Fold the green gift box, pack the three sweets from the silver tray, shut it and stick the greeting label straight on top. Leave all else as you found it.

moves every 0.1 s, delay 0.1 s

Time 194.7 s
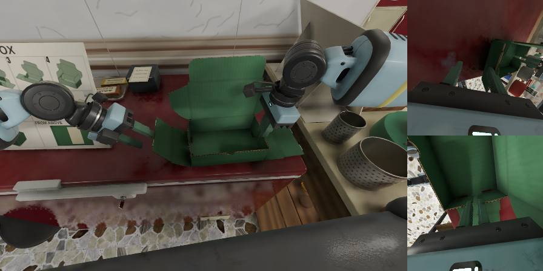C552 R546594321493600500491499600012e618535286 L461591312560579512579439505057e373536253 E492552

L512490503
L512491502
L513492502
L514493502499500501500
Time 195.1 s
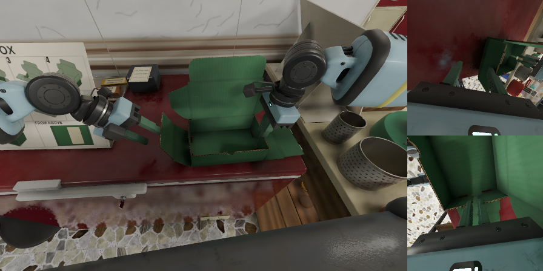C552 R546594322493600500491499600012e618535286 L467587313560579512579439505057e375534257 E492552

L513493502499500502500
L513494503500500502500e510490510
L514494503500500502500e511490510
L515495502500500502500e511491510
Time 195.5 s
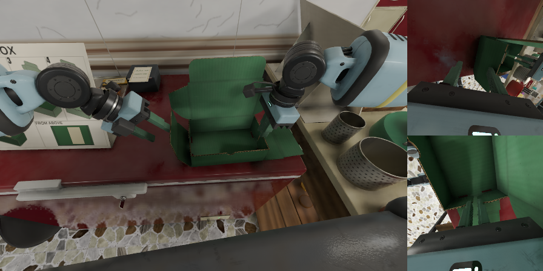C552 R546594322493600500491499600012e618535286 L473584314558581512581441505057e380531261 E492552

L515497502500500502500e511493510
L515497503500500502500e512493510
L515498503e513492510
L515499502499500502500e513494510
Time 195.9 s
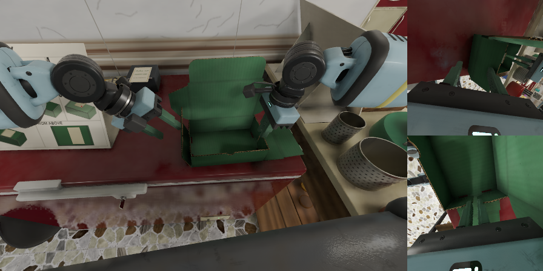C552 R546593321493600500491499600011e618535286 L479582314556582512582444505057e385527265 E492552

L515500502
L515503501500500502500
L515503501500500503500
L515504501499499503500
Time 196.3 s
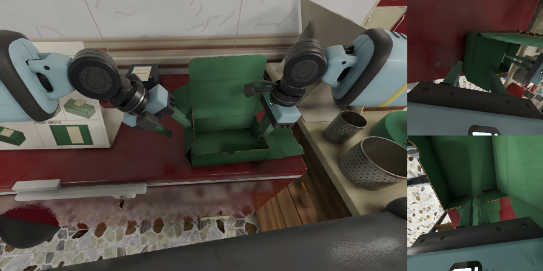C552 R546593321493600500491499600012e618535286 L486582314553584512584447506057e391524270 E492552

L515506502500500503500
L514507503500500503500
L512509503499500504500
L509510503499500505500
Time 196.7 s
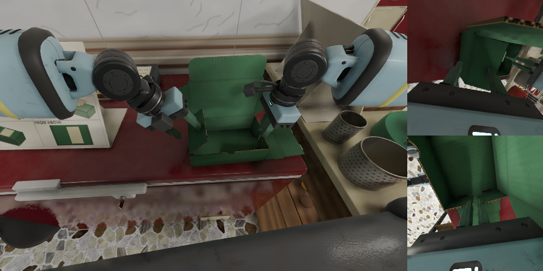C552 R546593321493600500491499600012e618535286 L492585315548587511587451506057e398523274 E492552

L506508503500500504500
L504505502500500503500
hold
L501502501
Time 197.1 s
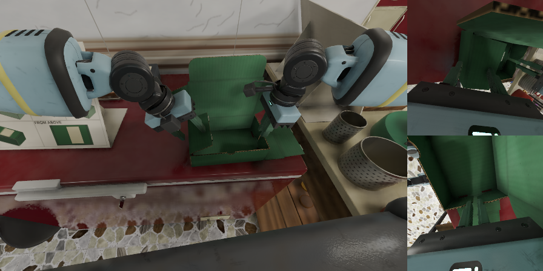C552 R546593321493600500491499600012e618535286 L493587315544589511589455506057e401523276 E492552

hold
hold
L502503501500499502500
L502506501500499505500
L502509501499500508500
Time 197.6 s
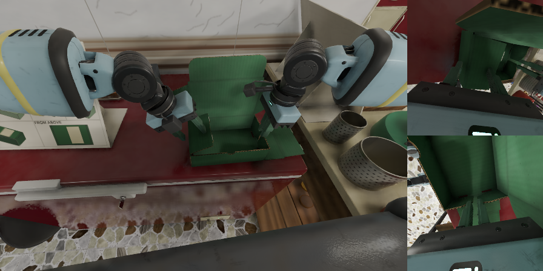C552 R546593321493600500491499600012e619535286 L494588315541590511590458507057e403522277 E492552

L503511501499500509500e520491507
L503512501499499510500
L502511501499499511495
L501511501498500512500
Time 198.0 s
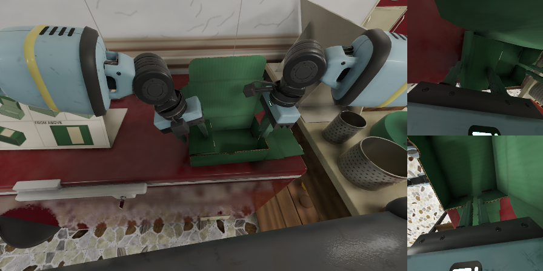C552 R546594322493600500491499600012e618535286 L495593315528596510596472508052e412519280 E492552

L500512501498500513493
L498512500499500514500
L497512500499500513491
L497511500499499511500
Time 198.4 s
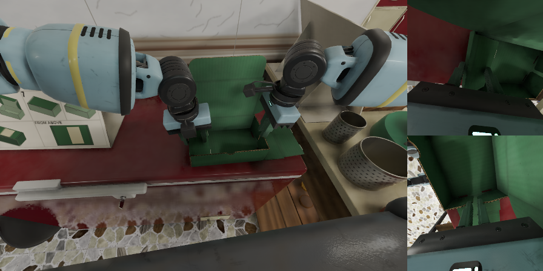C552 R546594321493600500491499600012e618535286 L494597315508599508599491509038e422517282 E492552

L497511500499499508490
L496509500499500505493
L499508501499501502500
L499505501500500501500
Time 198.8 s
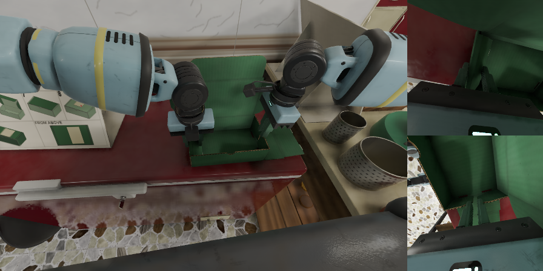C552 R546594321493600500491499600012e618535286 L493600315499600507600500509030e427518283 E492552

L499502501
hold
hold
L499501501500500500496
L498501501500500500493
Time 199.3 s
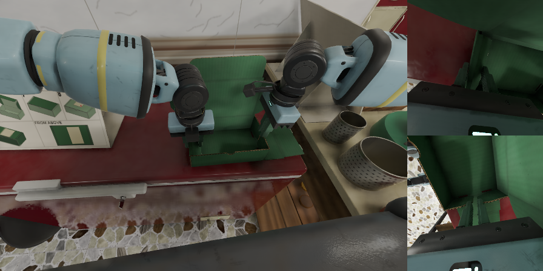C552 R546594321493600500491499600012e618535286 L493601315499600508600500510027e427518283 E492552

hold
L498500501500500500493
L497500501
L497501501499501501490
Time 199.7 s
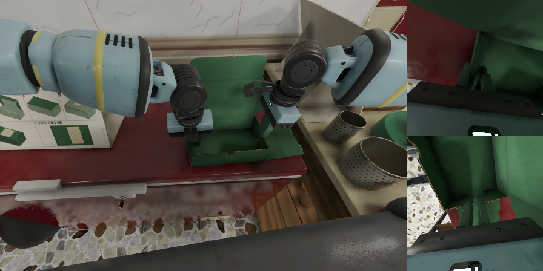C552 R546594321493600500491499600012e618535286 L492600315500600508599499510023e425518283 E492552

L497501501499501502490
L497501500500500502500
L497501500e502495499
L497502500
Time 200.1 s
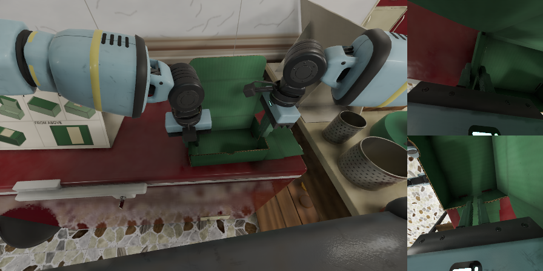C552 R546594322493600500491499600012e618535286 L491600315501600507599498510020e425518283 E492552

L497502500500501502490
hold
hold
hold
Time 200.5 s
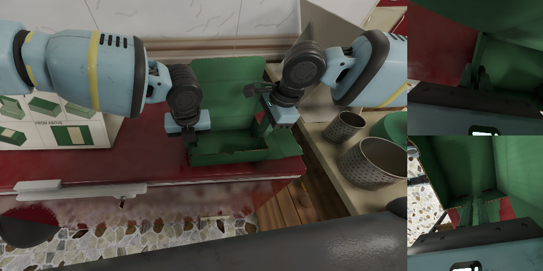C552 R546594322493600500491499600012e618535286 L491601315502600507599498510017e424517283 E492552

hold
L498502500500500503492
hold
hold
hold
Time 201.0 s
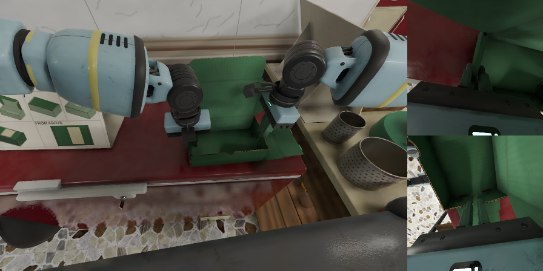C552 R546594322493600500491499600012e618535286 L491601315501600508599498510015e424517283 E492552

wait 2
L499502501499501501500
L499501501499501499500
L500501501500501497500
L500501501500501496493
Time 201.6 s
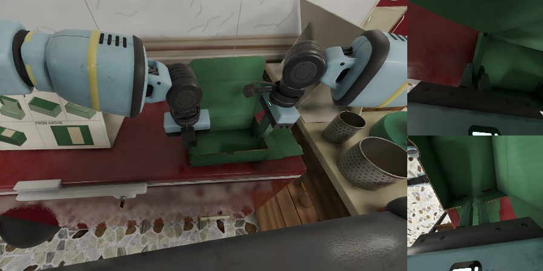C552 R546594322493600500491499600012e618535286 L491600315503600507599497509013e423518283 E492552

L501501501500501497494
L501501501500501499494
L502501501500500499495
L502501501500500498495
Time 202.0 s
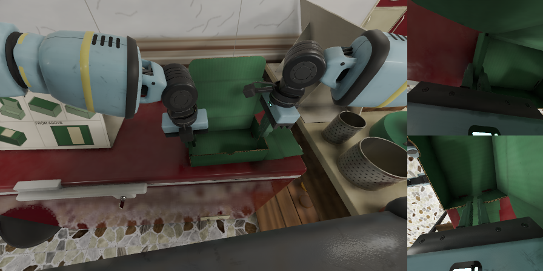C552 R546594322493600500491499600012e618535286 L490600315505600507599495509011e422518283 E492552

hold
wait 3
L502501501500501500500
L501501501500501503500
L501501501500500504500
